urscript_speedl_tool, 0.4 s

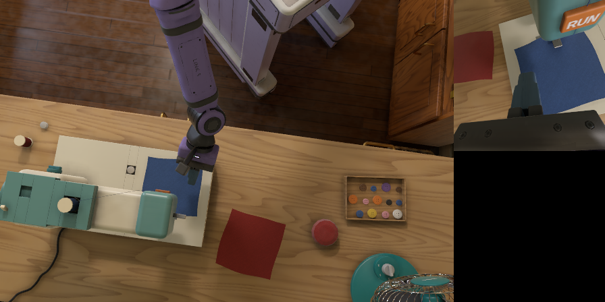R -76 1000 56, -20 65 -73, -97 -2 26, 0. Camera 1149, 1 99 12, 100 -1 0

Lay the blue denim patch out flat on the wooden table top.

speedl(in_tool([-0.026, 0.018, -0.008, 0.28, -0.08, -0.20]), a=5)
rq_move(255)
